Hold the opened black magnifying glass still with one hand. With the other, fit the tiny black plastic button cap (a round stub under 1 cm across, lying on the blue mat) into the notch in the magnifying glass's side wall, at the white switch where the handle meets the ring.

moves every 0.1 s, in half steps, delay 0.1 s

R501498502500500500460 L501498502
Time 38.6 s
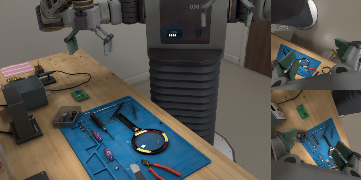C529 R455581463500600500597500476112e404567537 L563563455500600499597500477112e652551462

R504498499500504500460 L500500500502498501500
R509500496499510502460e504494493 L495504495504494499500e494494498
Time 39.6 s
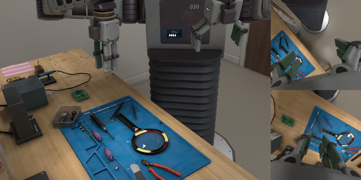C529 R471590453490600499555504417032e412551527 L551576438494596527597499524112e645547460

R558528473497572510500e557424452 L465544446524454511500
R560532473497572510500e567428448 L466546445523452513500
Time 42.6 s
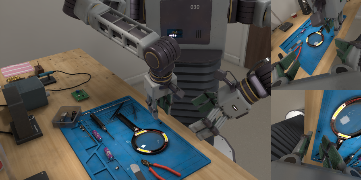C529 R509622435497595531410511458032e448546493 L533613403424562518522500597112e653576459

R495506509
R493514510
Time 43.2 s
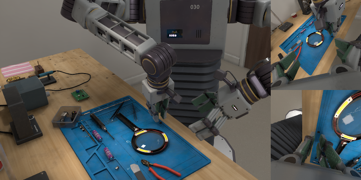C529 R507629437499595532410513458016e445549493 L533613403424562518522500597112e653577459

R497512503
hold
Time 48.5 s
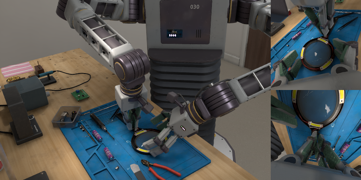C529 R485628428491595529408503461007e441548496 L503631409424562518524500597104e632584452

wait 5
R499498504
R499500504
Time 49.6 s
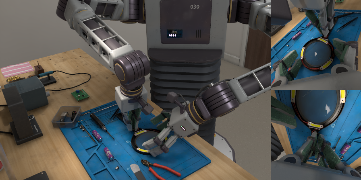C529 R485629428491595528408503461007e441548496 L503631409424562518524500597104e632584452

R499502502
R499504502
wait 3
R499500502
R499500502500500500505
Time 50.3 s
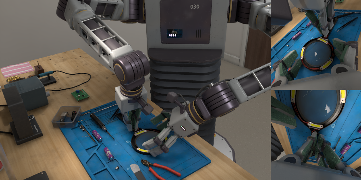C529 R485629428491595528408503461007e441548496 L503631409424562518524500597104e632584452

hold
hold
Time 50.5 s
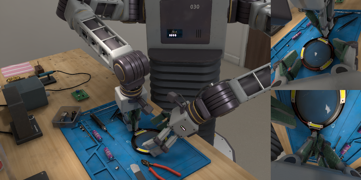C529 R485629428491596528408503461012e441548496 L503631409424562518524500597104e632584452

R501500504
hold
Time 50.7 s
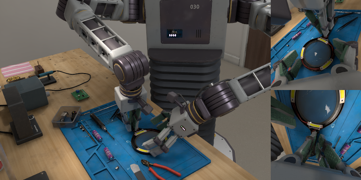C529 R485629428491596528408503461011e441548496 L503631409424562518524500597104e632584452

R501496504
R499490504
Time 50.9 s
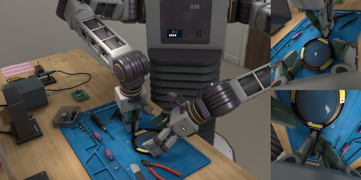C529 R485628428491596528408503461012e441548496 L503631409424562518524500597104e632584452

R499482502
R499476502500500500522
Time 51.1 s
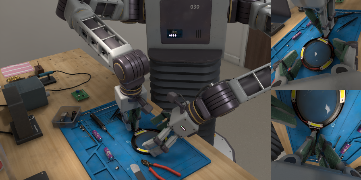C529 R485627428491595528408503461012e441548496 L503631409424562518524500597104e632584452

R501474502
R501476502
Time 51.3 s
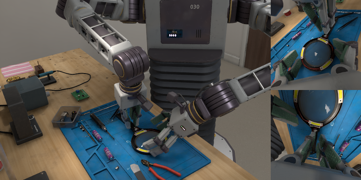C529 R485625428491595528408503461030e441547497 L503631409424562518524500597104e632584452

R499480502
R499486502
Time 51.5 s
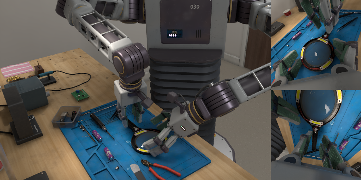C529 R485622428491595528408503461034e441546497 L503631409424562518524500597104e632584452

R499492502
hold
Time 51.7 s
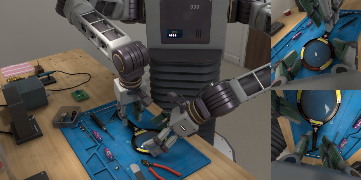C529 R485622428491595528408503461034e441546497 L503631409424562518524500597104e632584452

hold
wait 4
L499500504500500500514
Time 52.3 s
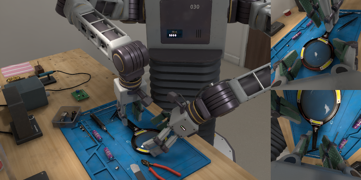C529 R485622428491595529408503461034e441546497 L503631409424562518524500597104e632584452

hold
hold
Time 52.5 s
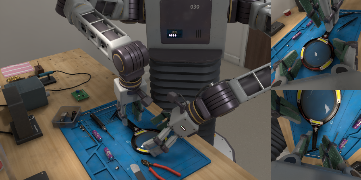C529 R485622428491595529408503461034e441546497 L503631409424563518524500597112e632584452

hold
R499492504 L504492501
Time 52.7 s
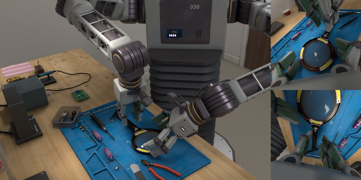C529 R485622428491595529408503461034e441546497 L503631409424562518524500597112e632584452

R500484506 L511488499
R501476511 L521478498
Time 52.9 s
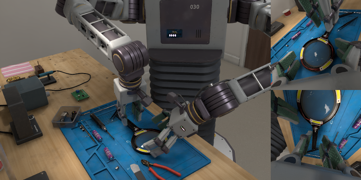C529 R485621428491595528408503461034e440545497 L503631409424562518524500597112e632584452

R501466519 L530468496
R500460529 L535458493e520482504
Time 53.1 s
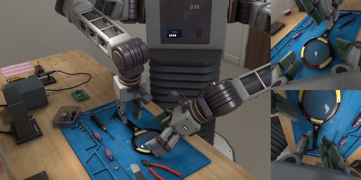C529 R485618430491595528408503461034e439544499 L507627408424562518524500597112e635583453

R500458535 L538450492e522476504
R500460537 L535448493
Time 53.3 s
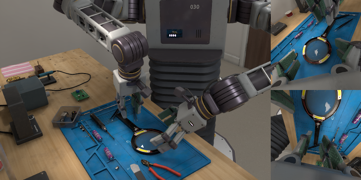C529 R485613434491596528408503461034e437541502 L511622407424562518523501597112e638580454

R500464537e491480518 L533454495
R499470531 L526460495
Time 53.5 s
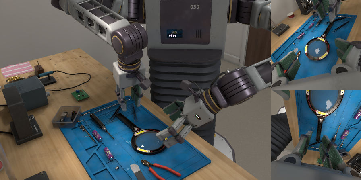C529 R485610437491596528408503461034e435539504 L514619407424562518523501597112e641578454

R500478523 L520470497
R500486515 L511482499
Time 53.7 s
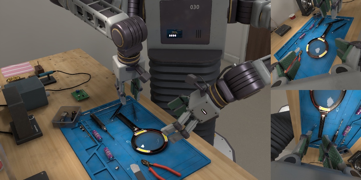C529 R485608440491596528408503461034e434537506 L516615406424562518523501597112e642577455

hold
hold
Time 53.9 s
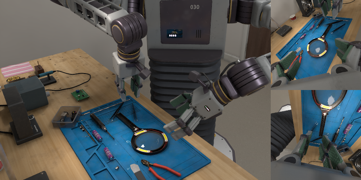C529 R485607441491596528408503461034e434537507 L517613406424562518524500597112e643576455

hold
hold
